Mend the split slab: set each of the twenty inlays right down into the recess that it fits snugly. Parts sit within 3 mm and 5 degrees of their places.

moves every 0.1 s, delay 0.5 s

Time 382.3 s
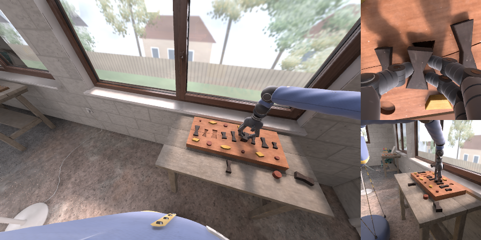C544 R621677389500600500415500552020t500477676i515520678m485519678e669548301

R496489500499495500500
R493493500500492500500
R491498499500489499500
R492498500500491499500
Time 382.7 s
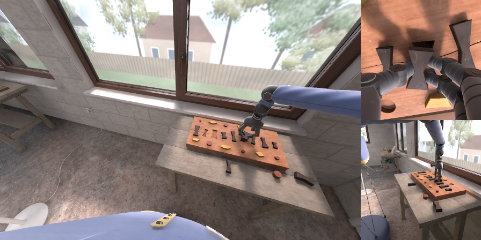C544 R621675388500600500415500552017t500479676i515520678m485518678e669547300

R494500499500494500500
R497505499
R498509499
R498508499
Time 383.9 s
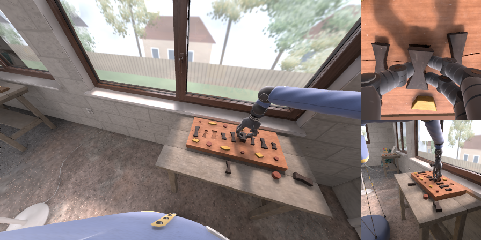C544 R617677388500600500407500537016t500479676i515519678m485518678e667548302

R499502497504497500500
R499503497504498500500
R499502499
R499501499501499499500
R498500499
R498500498499500500500
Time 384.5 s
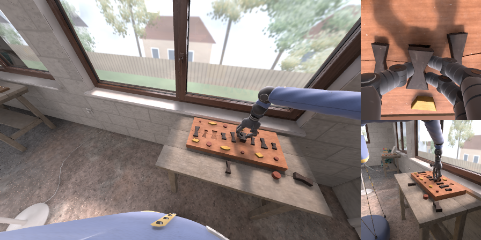C544 R618678388500600501407500536016t500479676i515519678m485518678e668548302

R499500498498500501500
R499500499497500501500
R499500500496500501500
R499500500
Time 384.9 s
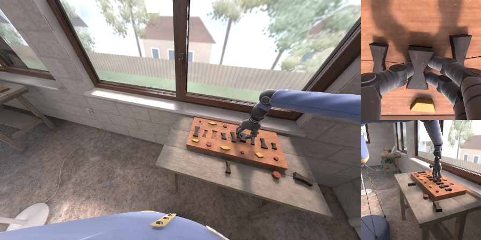C544 R618679388501600505406499534016t500479676i515519678m485518678e669550300

R499500500
R499499500500500500500
hold
hold
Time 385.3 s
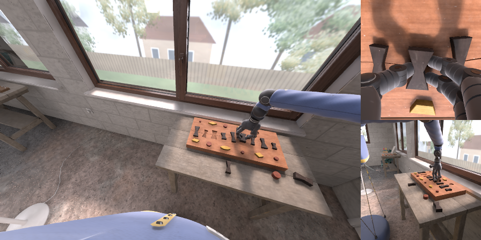C544 R617680388500600501406499533016t500479676i515519678m485517677e668550302

R499499500t500510496i500492497m500492497
R499500500t500504499i500497499m500497499
Rt500499500i500501500m500501500
Rt500498500i500502500m500502500
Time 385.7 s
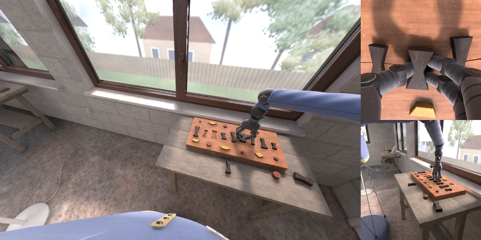C544 R617680388499600500406499534016t500479676i515519678m485518678e668550302

Rt500497500i500503500m500503500
R499498499t500496500i500504500m500504500
R499491499t500487500i500511500m500514500
R500484497t500480500i500517500m500519500
R504483488t500485500
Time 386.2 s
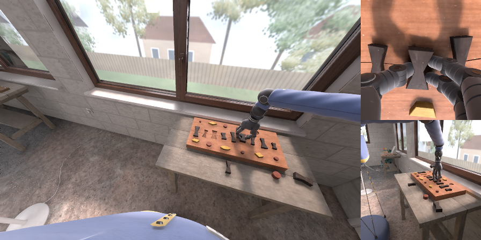C544 R618681388499600500406499534018t500479676i515520678m485518678e668550302

R510486477500501500500t500493500
R518492462
R523498449500501500500e527499456
R526500443500501500500e528497450
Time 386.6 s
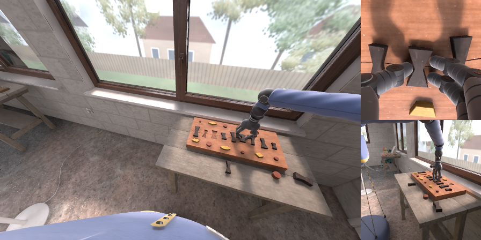C544 R618678388499600500406499534036t500469676i515528678m485528678e668549301

R526498443
R526497443499501500500
R527498442499502499500
R527499442
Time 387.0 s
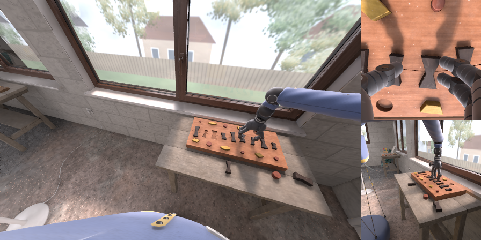C544 R624674375499600500406499534059t500458676i515540678m485540678e678547286

R526503444499501500500
R523510451499501500500e511505450
R518515461
R511512476
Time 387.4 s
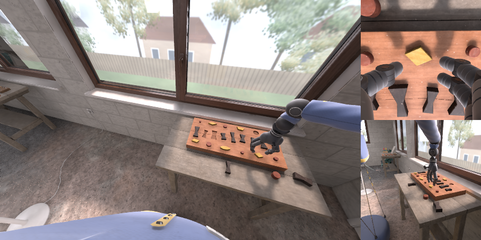C544 R636675350500600501407499536059t500458676i515540678m485540678e689548261

R506507489
R501503496
hold
hold
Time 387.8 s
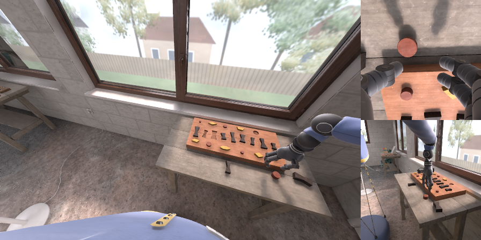C544 R646677330500600501407500537059t500458676i515540678m485540678e694549243

hold
hold
hold
R499498500
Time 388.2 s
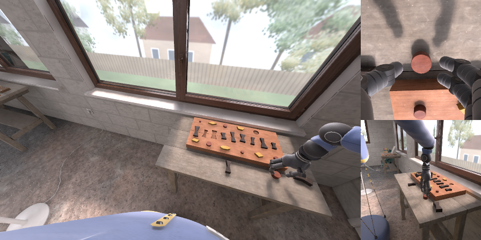C544 R649681323500600500407500537059t500458676i515540678m485540678e695550236

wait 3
R499505502500501500500t500504500i500495500m500495500
R499512503
R499515503t500504500i500495500
R499514501t500504500i500495500m500495500
R500511500t500504500i500495500m500495500
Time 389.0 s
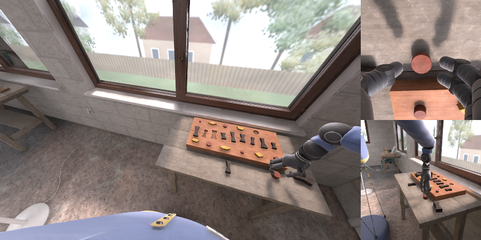C544 R649681323500600500407500538059t500458676i515540678m485540678e695550236

R500505499t500504500i500495500m500495500
R500501499501500499500t500504500i500495500m500495500
Rt500504500i500495500m500495500
R499499499t500504500i500495500m500495500
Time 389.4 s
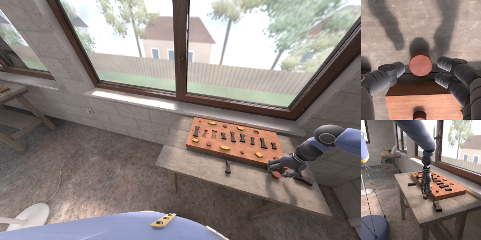C544 R649687324500600499408500538049t500463676i515534678m485535678e694553239

Rt500500501i500499500m500496500
Rt500499500m500496500
Ri500501500m500496500
Rm500495500
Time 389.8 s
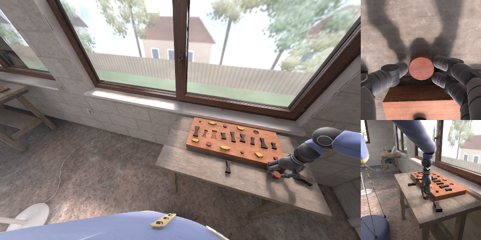C544 R650689324501600500408500538038t500468676i515529678m485529678e694553239

Rt500502500i500498500m500499500
R499498499t500506499i500495499m500498499
R499495500t500507499
R499486502m500498499
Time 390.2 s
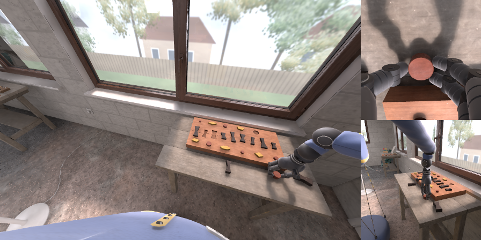C544 R650689324501600500408500538036t500468677i515528678m485525678e694554239

R498477506t500506498i500494498m500497499e501491500
R496466516t500507498i500493498m500496499
R494461529
R496471542t500508498i500492498m500495499e494487533
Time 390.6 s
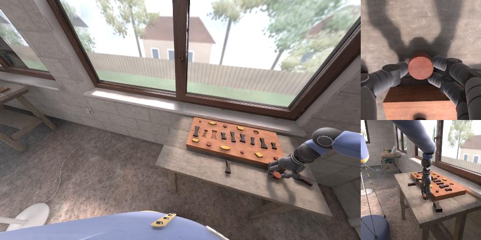C544 R650689324501600500408500538034t500469676i515527678m485523678e694554239

R500486552t500509497i500491497m500494498e490490545
R503494557t500510497e487495549
R505496558t500511497i500489497m500492498e486498547
R503496558e483501548
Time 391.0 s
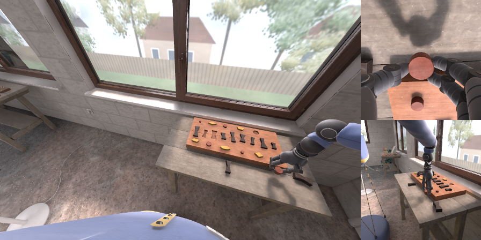C544 R649678329501600501408500538032t500470676i515527678m485522678e694550240

R500499558e480502550
R498499558e478503549
R498497558e476502548
R498499557e474505547
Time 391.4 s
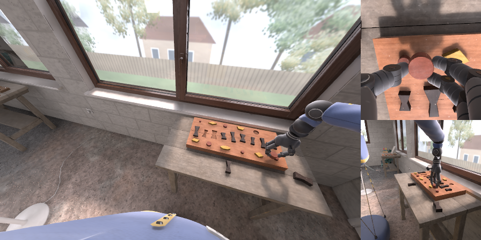C544 R650672352500600500408500538032t500470676i515527678m485522677e690545258

R499501555e471506547
R499506546
R499509534
R500510517
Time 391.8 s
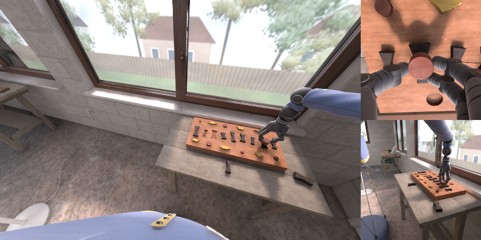C544 R651672381500600499408500538031t500470676i515527678m485521678e679545285

R501506505
hold
R499499499
hold
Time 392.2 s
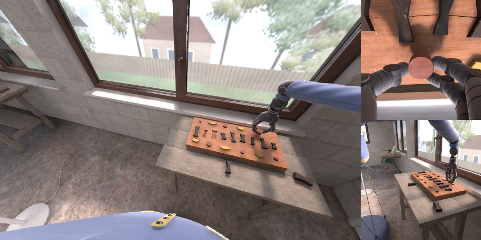C544 R651675400500600499408500538031t500470676i515527678m485521678e669547299

hold
R499499499501500500500
R500500499504500499500
R500501498506500498500
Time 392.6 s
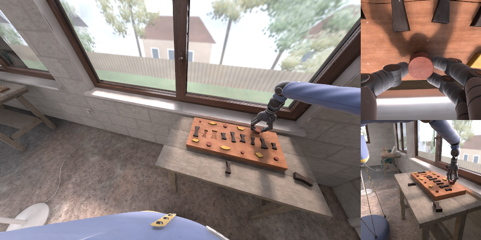C544 R651677404500600500408500538031t500470676i515527678m485521678e666549304

R500502498505500498500
R499502499503500499500
R498501499
R498500499
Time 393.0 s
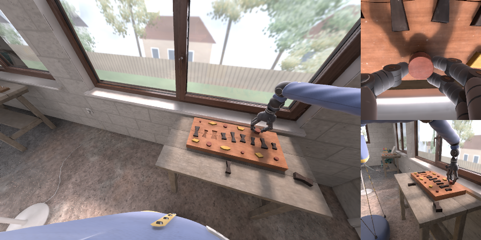C544 R651678404501600501408500538031t500470676i515527678m485521678e667550303

R499499499499500500500
R499500498498500501500
R499500499496500502500
R499500500495500502500
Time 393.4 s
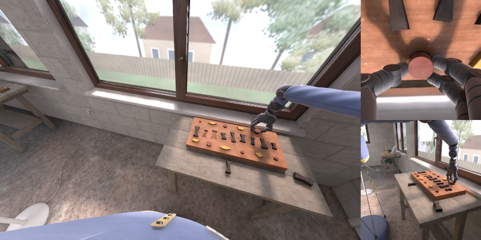C544 R651679404503600507408500538031t500470676i515527678m485521678e670551299

R499500501
R499500500
hold
hold
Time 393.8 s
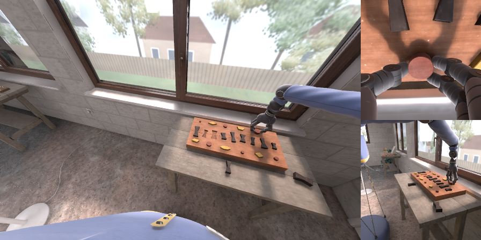C544 R652680403502600505408500538031t500470676i515527678m485521678e669551300

hold
R499499500t500506499i500495499m500496499
Rt500501500i500499500m500499500
R499499500t500499500i500502500m500502500
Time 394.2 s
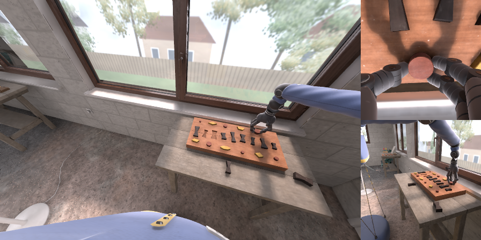C544 R652680404500600502408500538031t500470676i515527678m485521678e667551303

Rt500498500i500503500m500503500
Rt500496500i500504500m500504500
R499498499t500492500i500509500m500512500
R500492497t500481500i500519500m500520500
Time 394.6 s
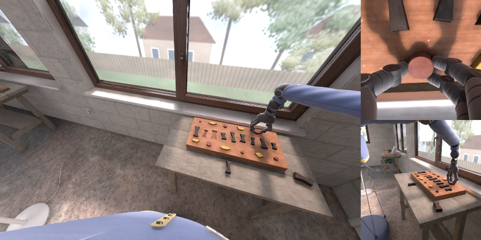C544 R652680404500600502408500538032t500469677i515527678m485522678e667552303

R501485494t500475500i500529499m500526500
R505482483500501500500t500475500i500526500m500527500
R511484469499502500500t500487500i500515500
R520490455500503500500
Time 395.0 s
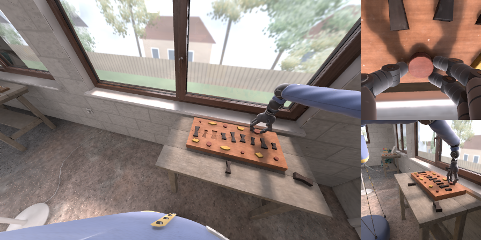C544 R652681404500600501408500538038t500466677i515530678m485525678e667552303

R525496445500503500500
R527498438499503501500
R525496437499504501500m500501500
R523497438499504500500e522495446
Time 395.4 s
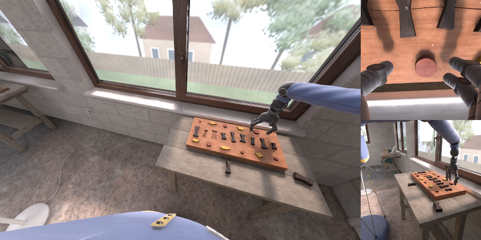C544 R655674396501600501408500540098t500438677i515560678m485557678e673548295

R521499438499503500500e518497447
R523500437499503500500e517503442
R526501435499504501500e515505438
R526502437499504501500e511503441
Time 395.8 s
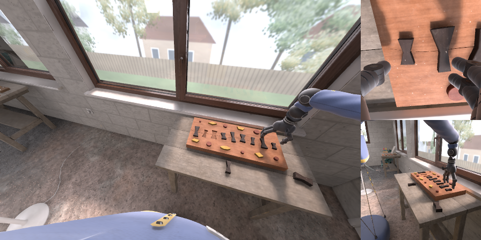C544 R666673371500600502410500545100t500438677i515561678m485560678e686548270

R524505440499503500500
R519512450499503500500
R514518461499503500500
R508514475
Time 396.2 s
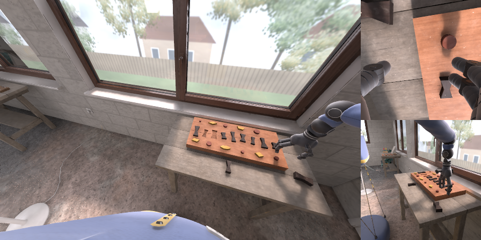C544 R675673347501600501412500548100t500438677i515561678m485561678e692547250

R503506487
R500501495
hold
hold
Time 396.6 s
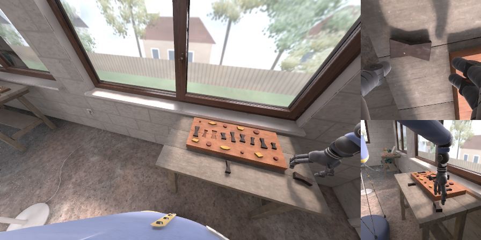C544 R686680321500600501415500553100t500438677i515561678m485561678e696550222

R499504499t500505500i500495500m500495500
R498510499
R498512499500501500500i500495500
R498510499t500502500i500495500m500495500
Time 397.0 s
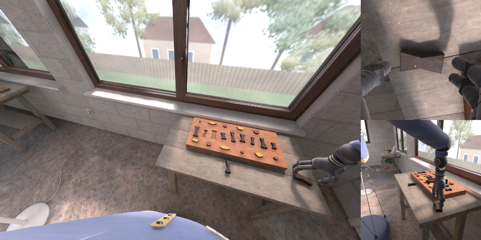C544 R687682318500600500416500554100t500438677i515561678m485561678e696551219

R498507500500500500500i500495500m500495500
R499504500t500502500i500495500m500495500
R499501500t500503500i500495500m500495500
Rt500503500i500495500m500495500
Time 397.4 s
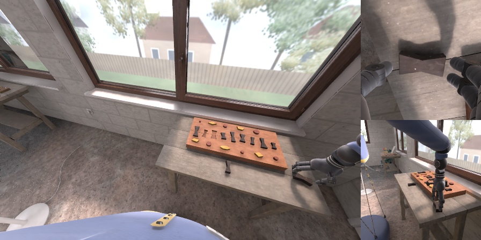C544 R687685318500600500416500554092t500442677i515557678m485557678e696552220

Rt500504500i500495500m500495500
R499498499t500499500i500499500m500499500
Rt500506500i500497500m500497500
Rt500512499i500492499m500492499
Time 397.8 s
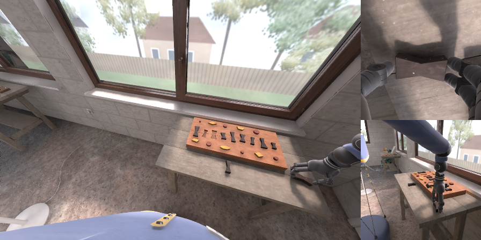C544 R687689318500600500416500554086t500443677i515552678m485552678e696553222

Rt500517498i500489498m500489498
Ri500488499m500488499
R499497499t500516498i500487498m500487498
R498494499i500487499
R497486500
R495477502500498500500m500487499e501493499
R485466511500493500500e500488506
R472460520500488500500
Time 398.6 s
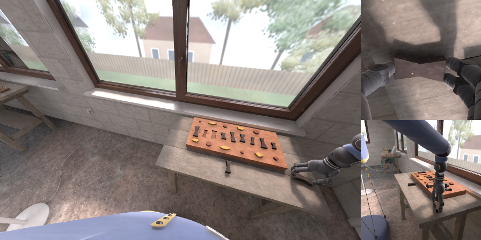C544 R687689318500600500416500554079t500447677i515548678m485548678e696553222

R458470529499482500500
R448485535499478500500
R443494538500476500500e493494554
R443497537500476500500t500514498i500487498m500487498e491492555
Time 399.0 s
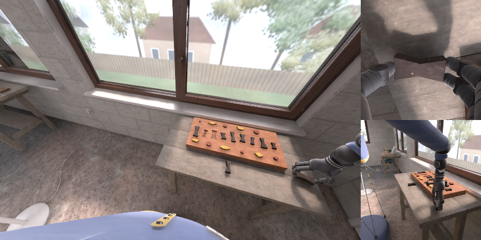C544 R685682319500600500415500552078t500447676i515548678m485548678e696550221

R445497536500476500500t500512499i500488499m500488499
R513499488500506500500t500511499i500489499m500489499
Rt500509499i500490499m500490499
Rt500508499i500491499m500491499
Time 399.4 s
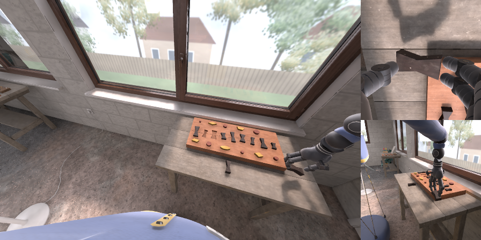C544 R669672330500600500405500530061t500457676i515540677m485540677e695548233

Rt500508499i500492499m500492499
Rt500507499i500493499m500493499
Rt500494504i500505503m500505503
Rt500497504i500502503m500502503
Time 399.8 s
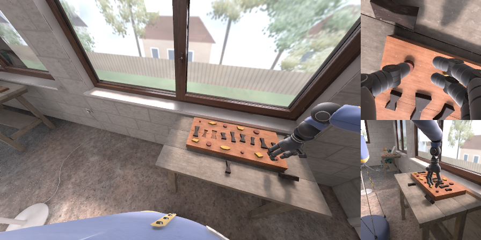C545 R656671338502600499400502510032t500472674i515527676m485527676e694545245

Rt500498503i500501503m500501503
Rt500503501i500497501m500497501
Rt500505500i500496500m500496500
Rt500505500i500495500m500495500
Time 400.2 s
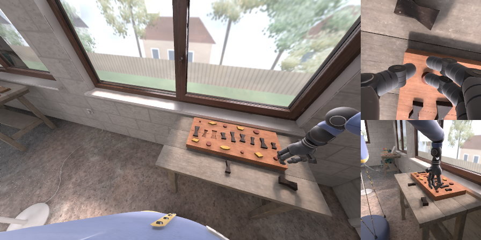C544 R660671336500600500401500516011t500482673i515516675m485516675e694546241

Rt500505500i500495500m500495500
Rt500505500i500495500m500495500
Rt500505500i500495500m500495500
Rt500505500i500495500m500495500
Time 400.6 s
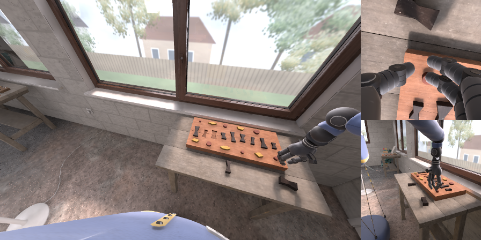C544 R661671336500600500401500517016t500479677i515518678m485518678e694547241

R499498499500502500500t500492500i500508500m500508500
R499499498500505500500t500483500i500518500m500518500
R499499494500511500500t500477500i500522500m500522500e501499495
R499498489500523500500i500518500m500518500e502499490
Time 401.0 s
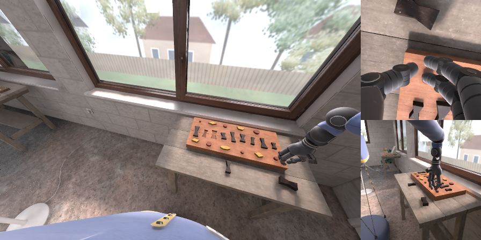C544 R661671336500600500401500517004t500486677i515512678m485512678e694546241

R499497485500533500500t500491500i500510500m500510500
R498499482500539500500
R499500481500542500500
R500498481500544500500
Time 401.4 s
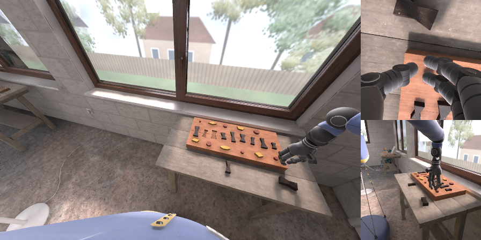C544 R661671335500600500402500520014t500480677i515517678m485517678e694547241

R499498480500544500500
R498499480500543500500
R498501481500543500500
R499506481500543500500
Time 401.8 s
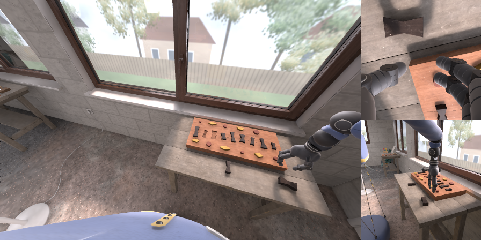C544 R661672328500600500427500568048t500464677i515534678m485534678e695549233

R499512482500540500500
R499519484500534500500e501502492
R498520488500526500500e500500497
R498513493500516500500
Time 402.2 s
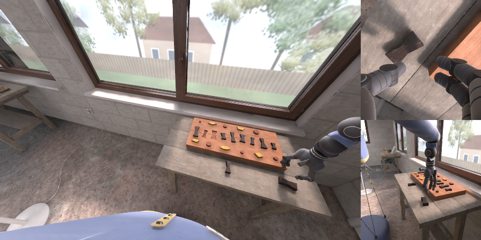C544 R661672320500600500485500599048t500464677i515535678m485535678e696552224

R498506496500507500500
hold
hold
R499503500t500503500i500497500m500497500
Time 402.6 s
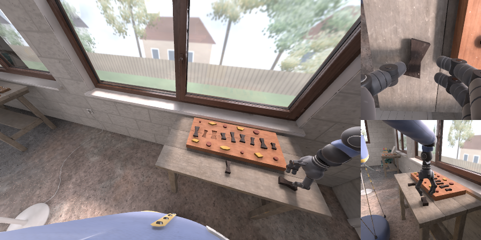C544 R661678314500600500536500593048t500464677i515535678m485535678e696553220

R499509500t500506500i500495500m500495500
R499513500i500495500m500495500
R499514500t500506500i500495500m500495500
R499509499t500505500i500495500m500495500
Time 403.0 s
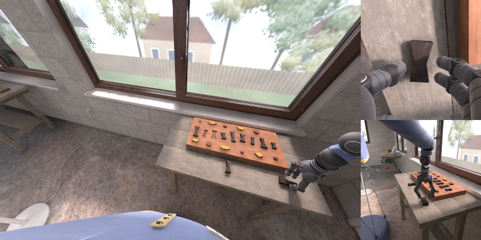C544 R660682312500600500550500587048t500464677i515535678m485535678e696553220

R500504498t500505500i500495500m500495500
Rt500505500i500495500m500495500
Rt500505500i500495500m500495500
R499498500t500505500i500495500m500495500
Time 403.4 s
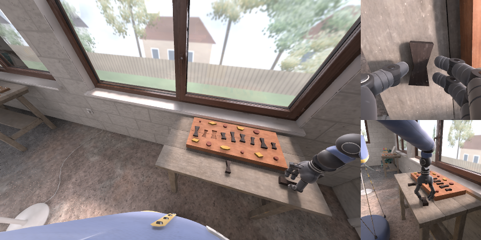C544 R660686312500600499550501587039t500469677i515531678m485531678e696554221

Rt500501500i500499500m500499500
Rt500506497i500496498m500495498
R499499500t500512495i500492497m500491497
Rt500516494i500489496m500488496
